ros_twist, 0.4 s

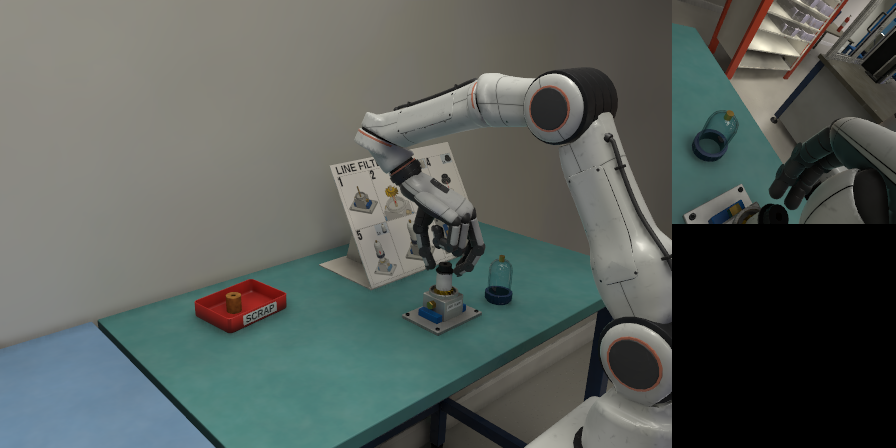R 522 -116 123, -2 0 -100, -88 -48 2, 38, tips 21 37 176, 34 96 178, 9 96 178, -14 57 90, -31 57 81. Base. Camera -217 821 614, 71 -62 -33, -66 -76 0

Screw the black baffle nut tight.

twist: {linear: {x: -0.003, y: -0.002, z: 0.002}, angular: {x: 0.01, y: 0.00, z: 2.11}}
gripper: {position: 0.038}
thumb: {thumb_x: 0.000, thumb_y: 0.000, thumb_z: 0.000}
index: {index_x: 0.000, index_y: 0.000, index_z: 0.000}
middle: {middle_x: 0.000, middle_y: 0.000, middle_z: 0.000}
ring: {ring_x: 0.000, ring_y: 0.000, ring_z: 0.006}
little: {little_x: 0.001, little_y: -0.004, little_z: 0.006}
cmd_vel: {linear: {x: 0.000, y: 0.000}, angular: {z: 0.000}}
